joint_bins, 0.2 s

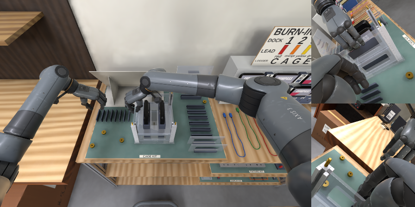R joints 70 28 -80 80 103 -44 -43, 544 99 197, -1 5 -100, -9 100 5, 1, tips 17 36 124, 24 54 125, 6 53 125, -13 52 120. L joints 22 43 -11 89 80 -86 -63, 554 287 211, -1 0 -100, -17 99 0, 33, tips 17 -22 124, 26 -71 124, 6 -71 124, -15 -71 121. Torso joints 887. Base. Head -1 52. Camera 126 0 775, 62 -1 -78, -1 -100 0

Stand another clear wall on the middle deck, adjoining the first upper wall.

127 126 128 125 128 128 126 0 128 128 128 128 128 128 128 128 128 128 128 128 129 128 128 127 128 128 127 87 128 128 128 128 128 128 128 128 128 128 128 128 128 128 128 128 128 128
